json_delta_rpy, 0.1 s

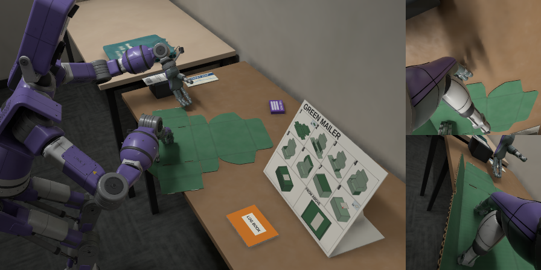R 474 -38 796, 2 2 -100, 42 91 3, 96, tips 16 -8 123, 21 106 124, 4 106 126, -13 107 122. L 655 234 872, 41 -88 -24, 10 -22 97, 96, tips 15 12 123, 21 -106 124, 4 -106 125, -12 -107 122. Base. Camera 360 -1433 1818, 16 81 -57, 97 -24 -7

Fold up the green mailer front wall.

{"right": {"position": {"x": -1.7, "y": -0.1, "z": 0.0}, "rotation": {"roll": 0.0, "pitch": -0.1, "yaw": 0.3}}, "base": {"forward": 1.5, "left": 6.2, "turn_left": -0.6}}
